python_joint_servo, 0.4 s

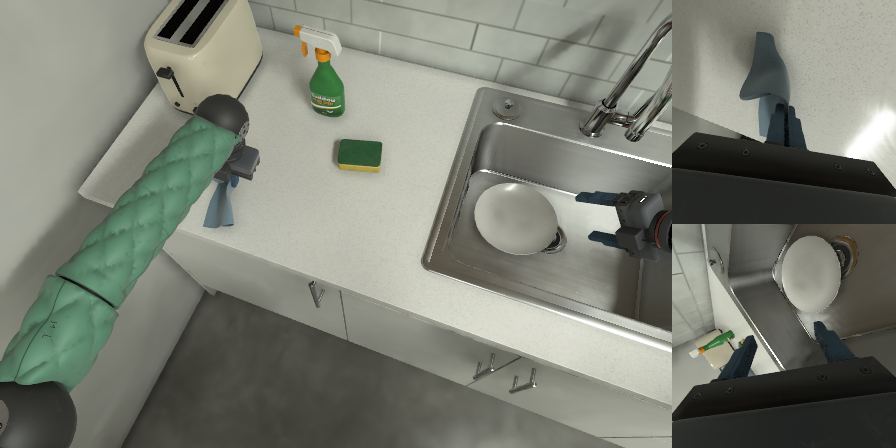R joints 78 98 -93 130 -120 36 -59, 610 -515 986, 69 19 -70, -68 -18 -71, 80. L joints 89 19 -96 66 80 -85 8, 998 80 968, 14 16 -98, -63 -75 -21, 3. Torso joints 689. Camera 441 34 1738, 43 -13 -89, -40 -92 -6
right.servo_j([1.367, 1.718, -1.615, 2.275, -2.092, 0.628, -1.036])
right.gripper.move(0.080)
left.servo_j([1.562, 0.338, -1.679, 1.155, 1.394, -1.480, 0.133])
left.gripper.move(0.003)
torso.move(0.689)

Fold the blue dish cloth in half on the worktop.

right.servo_j([1.367, 1.717, -1.615, 2.276, -2.093, 0.629, -1.034])
left.servo_j([1.602, 0.274, -1.862, 1.306, 1.065, -1.528, 0.408])
left.gripper.move(0.006)
